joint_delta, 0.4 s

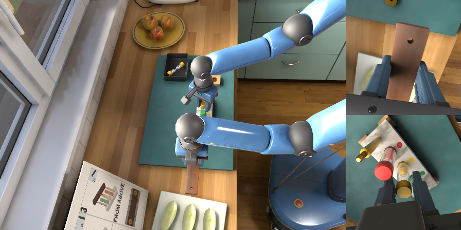R joints -30 47 41 0 -88 139, 606 84 103, 0 0 -100, -94 34 0, 29. L joints 14 30 83 0 -112 85, 585 340 163, 0 0 -100, -99 -15 0, 37. Torso joints 843. Camera 457 696 1066, 23 -48 -85, -96 -26 -11

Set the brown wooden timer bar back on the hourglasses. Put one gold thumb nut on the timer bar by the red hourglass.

R500497523500480500500 L500500501500500500495
